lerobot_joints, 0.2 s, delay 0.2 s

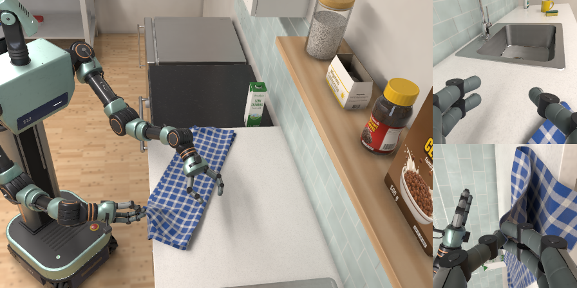R joints 24 -1 90 58 -61 127, 677 -52 995, 62 75 -21, -13 -16 -98, 0, tips 0 -6 146, 12 4 146, -12 4 148. L joints 52 -5 62 20 -50 58, 846 113 1064, 86 -34 -37, -42 -89 -15, 56, tips 0 37 145, 12 -36 147, -12 -36 147. Torso joints 672. Camera 1348 -702 2194, -38 62 -68, 80 59 9
{"right_j1.pos": 24.1, "right_j2.pos": -1.5, "right_j3.pos": 90.5, "right_j4.pos": 58.0, "right_j5.pos": -61.2, "right_j6.pos": 126.7, "right_grip.pos": 0, "right_thumb_x.pos": 0.0, "right_thumb_y.pos": -6.0, "right_thumb_z.pos": 146.0, "right_index_x.pos": 11.5, "right_index_y.pos": 4.1, "right_index_z.pos": 146.5, "right_middle_x.pos": -11.5, "right_middle_y.pos": 4.4, "right_middle_z.pos": 147.8, "left_j1.pos": 52.4, "left_j2.pos": -5.1, "left_j3.pos": 62.1, "left_j4.pos": 19.9, "left_j5.pos": -49.9, "left_j6.pos": 57.8, "left_grip.pos": 44, "left_thumb_x.pos": 0.0, "left_thumb_y.pos": 37.0, "left_thumb_z.pos": 145.4, "left_index_x.pos": 11.5, "left_index_y.pos": -35.9, "left_index_z.pos": 146.7, "left_middle_x.pos": -11.5, "left_middle_y.pos": -35.9, "left_middle_z.pos": 146.6, "t1.pos": 671.7}

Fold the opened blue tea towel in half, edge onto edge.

{"right_j1.pos": 19.8, "right_j2.pos": 0.9, "right_j3.pos": 86.7, "right_j4.pos": 69.7, "right_j5.pos": -55.8, "right_j6.pos": 115.7, "right_grip.pos": 0, "right_thumb_x.pos": 0.0, "right_thumb_y.pos": 13.4, "right_thumb_z.pos": 135.5, "right_index_x.pos": 11.5, "right_index_y.pos": -8.9, "right_index_z.pos": 139.5, "right_middle_x.pos": -11.5, "right_middle_y.pos": -12.6, "right_middle_z.pos": 139.0, "left_j1.pos": 52.5, "left_j2.pos": -5.1, "left_j3.pos": 62.0, "left_j4.pos": 19.9, "left_j5.pos": -49.9, "left_j6.pos": 57.8, "left_grip.pos": 45, "left_thumb_x.pos": 0.0, "left_thumb_y.pos": 37.3, "left_thumb_z.pos": 145.5, "left_index_x.pos": 11.5, "left_index_y.pos": -36.2, "left_index_z.pos": 146.7, "left_middle_x.pos": -11.5, "left_middle_y.pos": -36.2, "left_middle_z.pos": 146.6, "t1.pos": 671.7}
